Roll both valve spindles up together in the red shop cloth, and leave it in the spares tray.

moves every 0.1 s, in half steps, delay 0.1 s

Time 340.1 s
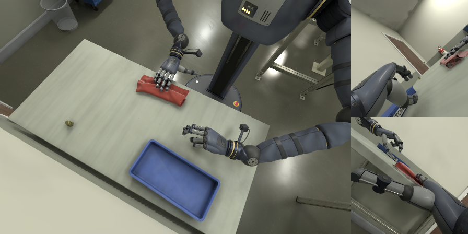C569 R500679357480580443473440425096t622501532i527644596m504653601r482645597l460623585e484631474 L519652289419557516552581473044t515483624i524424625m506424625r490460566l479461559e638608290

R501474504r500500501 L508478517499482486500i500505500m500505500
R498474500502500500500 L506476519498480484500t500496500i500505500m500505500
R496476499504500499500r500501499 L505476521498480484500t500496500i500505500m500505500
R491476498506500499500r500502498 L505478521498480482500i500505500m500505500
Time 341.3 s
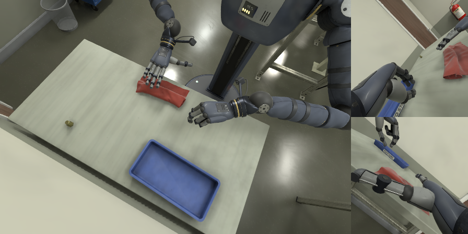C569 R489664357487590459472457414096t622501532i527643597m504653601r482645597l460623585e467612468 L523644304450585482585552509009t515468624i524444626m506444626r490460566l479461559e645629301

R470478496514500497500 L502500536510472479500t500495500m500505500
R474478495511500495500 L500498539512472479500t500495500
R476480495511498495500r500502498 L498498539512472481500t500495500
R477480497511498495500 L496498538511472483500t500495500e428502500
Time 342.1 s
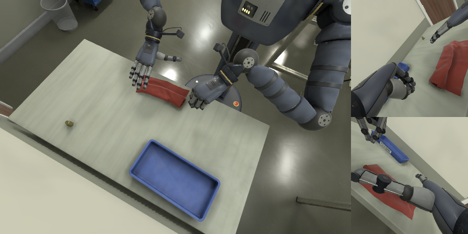C569 R478656355493597476472475407096t622501532i527643597m504653601r482647595l460623585e462601465 L523644320481597483582525552000t515459624i524450625m506450625r490460565l478460559e617628300

R483486498509498496500 L488514538508474492500m499506497r500500497e433490511
R483486498510498498500 L486520538508474492500i498506497r500500497l501499498e436496516
R485486495510500498500r500502497 L486520538509476494500l500500498e440494517
R485488495510500498500r500502497 L488520538509476496500r499500497l500500498e446492516
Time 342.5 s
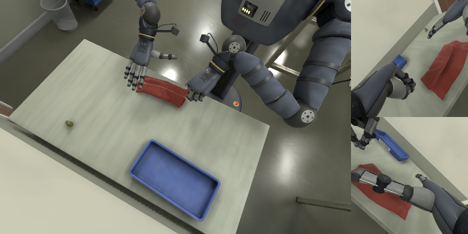C569 R474652355495599484472483405096t622501532i527643597m504653601r482646597l460623585e461600463 L521648329490599487571516569000t515458624i523451625m506451625r491460561l479460555e603626303

R487490497508498498500 L489522535509478496500r499500497l500500498e451490517
R489490498506498499500r499502498 L488520531507480496500l500499498e456490516
R494494499504500499500 L492510518r500499498l500499498e474492510
Ll500499498
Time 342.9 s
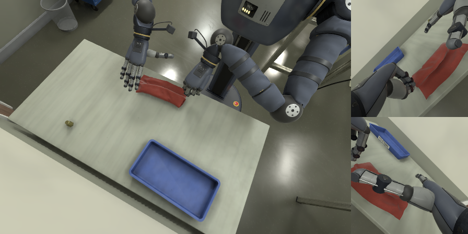C569 R472650355497599489473489404096t622501532i527643597m504653601r482646596l460623585e460601461 L518652336494599492560510580000t515457623i523450625m506451625r490460558l478459553e594624306

Rr500501498 L502500500r500499499
Rr500501499 Lr500499499l500499499
Lr500499499
Rt497494515i500495506m500498503r500498502 Lr500499499
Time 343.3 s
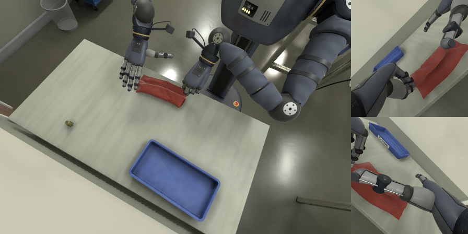C569 R472650355497599490473489404096t622501532i527643597m504653601r482648594l460623585e460601461 L519652336494599492560510580000t515457623i523450625m506451625r490459557l478458551e594624306

Rt481485546i499485515m501487512r501479518l500492507 Lr500498499
Rt456481567i498476520m502473519r504428523l505460519
Rt428487566i497470520m502461519r507402489l515426502
Rt415501544m501471511r507423453l517430468 L500500500500498500500
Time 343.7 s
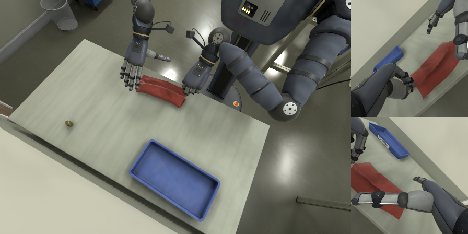C569 R471650355497599490473489404096t591483591i525624615m506632618r484595620l465595602e460601461 L518652336494599492560510580000t515457623i523450625m506451625r490457556l478458551e594624306

Ri499487506m500481504r504467452l505461459
Rt470506506i500495502r501495476l504491473
Rt489503501r500500493l503500493
Rr500500497l502500496
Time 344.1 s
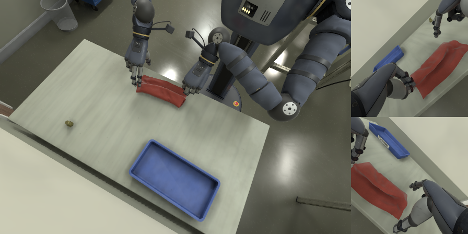C569 R471650355497599490473489404096t518487623i524606624m506607625r490540568l477539562e460601461 L518652336494599492559510580000t515457623i523450625m506451625r490457556l478458551e594624306

hold
hold
hold
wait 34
R502500502502500498500t500510501i500491501m500495500 L495502505502502500500e495494497
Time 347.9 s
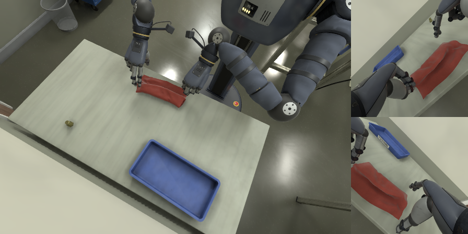C569 R471650355497599490473489404096t515488623i524606624m506606625r490540566l479539559e460601461 L518652336494599492559510580000t515457623i523450625m506451625r490457556l478458551e594624306

R503500503503500497500 L490504512503504497500e489488496
R501500504504502499500t500508501i500493501m500495500 L489506515503504497500e485486499
R501502506504502499500t500506500i500494500m500495500 L491506514503504497500e487486499
R503506505504500499500t500506500i500494500m500495500 L494510511e491488498
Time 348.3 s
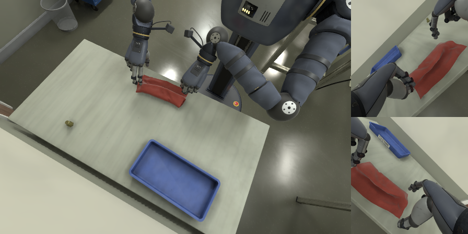C569 R472651355498600492472492404086t515498624i524597625m506601625r490540566l479539559e460601461 L517653339495600494561508579000t515457623i523450625m506451625r490457556l478458551e591622306

R503508505504500499500t500506500i500495500m500495500 L497514507e495490497
R503510503504502499500t500506500i500495500m500495500 L501520504500502500500e499492496
R503514503t500506500i500494500m500495500 L501522504e501492496
R503522503t500506500i500495500m500495500 L500520502e499492496
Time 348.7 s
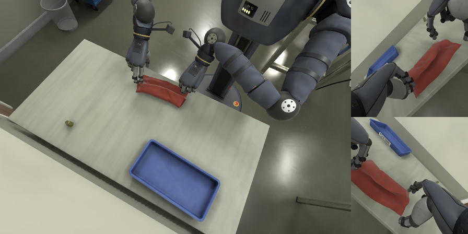C569 R472653357499600495471494404071t515506624i524589625m506594625r490540566l479539559e460602461 L516657340496600495562507578000t515457623i523450625m506451625r490457556l478458551e591620305

R503530503t500505500i500495500m500495500 L500516500e499490494
R501532504t500505500i500495500m500495500 L500514500e499488494
R500526502t500504500i500495500m500495500 L500512500e499488494
R502520500t500504500i500495500m500495500 L502510500e499488494
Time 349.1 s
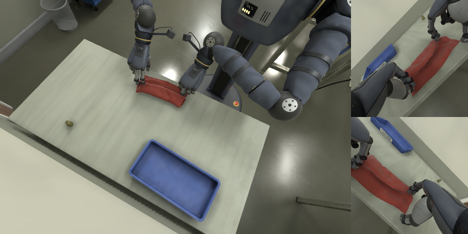C569 R473658357498600494471494404058t515512624i524582625m506588625r490540566l479539559e461603461 L516661341496600495562507578000t515457623i523450625m506451625r490457556l478458551e590617304

R502524502t500504500i500495500m500495500 L502508498e497486495
R502526502m500495500 Li498509497m499507497e495484495
R501526504t500503500i501495501m500495500 L498504498e495484495
R501526504t500503500m500495500
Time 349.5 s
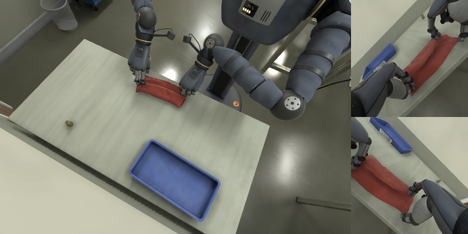C569 R473659356498600491471491405049t515516624i523579624m506581625r490540566l479539559e461603461 L516662341496600495562507578000t515457623i524451625m506451625r490457556l478458551e589614303

Rt500503500m500495500
Rt500503500i500496500m500495500
Rt500503500m500495500
Rt500503500m500495500
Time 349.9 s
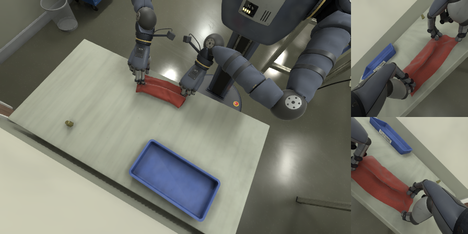C569 R473659356498600491471490405042t515520624i523579625m506575625r490540566l479539559e461604461 L516662341496600495562507578000t515457623i524452625m505452625r490457556l478458551e589614303

Rt500503500i500496501m500495500
R502526508t500503500m500495500
R503526514t500503500m500495500 L500502502e496492499
R506526519t500503500i500500501m500495500 L501502506e493484497
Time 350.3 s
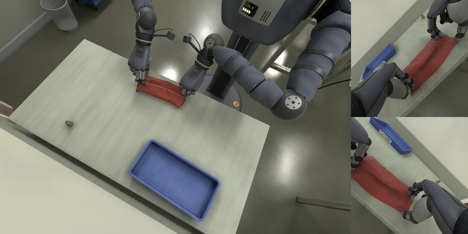C569 R473659356498600490471490405036t515523624i523580625m506568625r490540566l479539559e461603462 L516662341496600495562507578000t515457623i524452625m505452625r490457556l478458551e589613303

R508526525t500503500i501500500m501495500 L502502510500502500500e491482498
R510526526t500504500i501500500m501495500 L503502512e491484498
R510524528i500499500m500495500 L503502514502502500500e490484500
R510522528t500503500i500497501m500495500 L503502514e490484500
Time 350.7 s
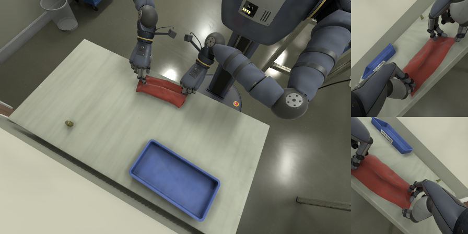C569 R474659360498600490471490405035t515527624i524593625m507562625r490540566l479539559e461599465 L518662343495600495563507577000t515457623i524452625m505452625r490457556l478458551e587609302

R508520529t500503500i500496501m500495500 L503502514500502500500e488486503
R508518527t500503500i500495501m500495500 L503502514e490488502
R510518525t500503500i500494502m500495500 L503502514500502500500e493494504
R509518521m500495500 L503502512
